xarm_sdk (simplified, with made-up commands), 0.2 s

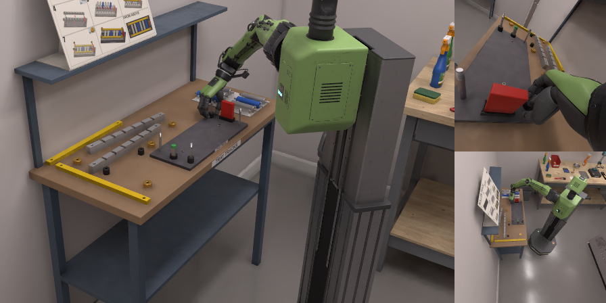R 148 -658 23, 0 4 -100, 92 38 2, 31, tips 15 24 124, 24 70 126, 6 70 125, -10 41 59. Base. Camera 641 1253 964, -25 -84 -49, -97 26 5
arm.set_servo_cartesian([148.5, -658.1, 22.9, 178.8, -2.1, 112.4])
arm.set_gripper_position(274)
arm.move_thumb(15.0, 23.7, 124.1)
arm.move_index(23.9, 69.7, 125.7)
arm.move_middle(6.3, 69.7, 125.1)
arm.move_ring(-10.0, 41.2, 59.2)
base.move(0.0, 0.0, 0.0)

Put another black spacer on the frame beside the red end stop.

arm.set_servo_cartesian([148.3, -658.1, 22.4, 178.8, -2.3, 112.5])
arm.set_gripper_position(313)
arm.move_thumb(15.0, 20.7, 124.2)
arm.move_index(23.8, 70.4, 125.6)
arm.move_middle(6.3, 70.4, 125.0)
arm.move_ring(-10.0, 40.3, 64.8)
